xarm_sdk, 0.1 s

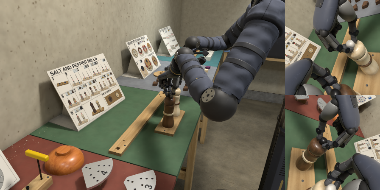R 404 -28 174, -1 0 -100, 49 87 0, 9, tips 13 35 123, 24 58 125, 5 60 124, -10 40 59, -21 39 53. L 398 91 175, 0 1 -100, -75 66 1, 10, tips 16 -34 124, 24 -60 126, 6 -59 124, -9 -40 58, -21 -40 53. Base. Camera 119 1014 579, 38 -84 -39, -91 -41 2
right.set_servo_cartesian([404.2, -27.8, 174.0, -180.0, -0.4, 150.8])
right.set_gripper_position(81)
right.move_thumb(12.5, 34.9, 123.2)
right.move_index(24.1, 58.1, 124.6)
right.move_middle(4.9, 60.0, 124.0)
right.move_ring(-9.7, 39.9, 58.9)
right.move_little(-21.2, 39.4, 53.1)
left.set_servo_cartesian([397.9, 90.9, 174.7, 179.6, 0.6, -131.3])
left.set_gripper_position(90)
left.move_thumb(15.9, -34.3, 124.0)
left.move_index(23.9, -60.1, 125.7)
left.move_middle(6.0, -58.8, 124.4)
left.move_ring(-9.4, -40.5, 57.6)
left.move_little(-21.2, -39.9, 52.6)
base.move(0.0, 0.0, 0.0)

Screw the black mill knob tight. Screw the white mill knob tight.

right.set_servo_cartesian([404.5, -27.5, 173.9, -179.8, 0.1, 128.3])
right.set_gripper_position(2)
right.move_thumb(19.0, 57.4, 114.1)
right.move_index(21.4, 47.0, 120.4)
right.move_middle(5.5, 48.4, 118.7)
right.move_ring(-9.8, 40.4, 57.9)
right.move_little(-21.1, 40.3, 52.2)
left.set_servo_cartesian([397.9, 91.3, 174.6, 180.1, 0.0, -153.8])
left.set_gripper_position(0)
left.move_thumb(15.9, -50.7, 118.6)
left.move_index(21.9, -49.6, 122.7)
left.move_middle(6.0, -53.3, 122.4)
left.move_ring(-9.9, -41.3, 56.5)
left.move_little(-20.9, -40.3, 52.2)
